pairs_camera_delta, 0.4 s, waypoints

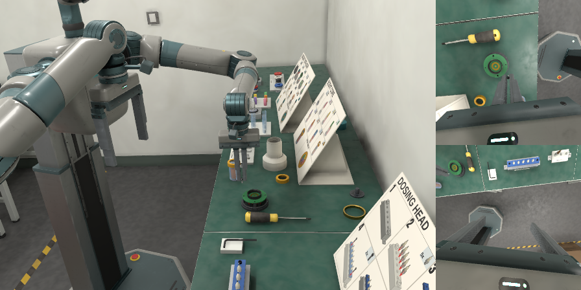R -215 5 958, 8 90 44, -37 44 -82, 128. L 81 106 1345, 9 89 44, -99 5 10, 8. Base. Camera 780, -9 -90 -44

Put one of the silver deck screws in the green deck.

R: position x=+0 y=+0 z=+0 | L: position x=+33 y=+7 z=+9 rotation rx=+0.0 ry=-0.6 rz=-0.4 grip=-8 | base forward=+0 left=+0 turn_left=+0.0
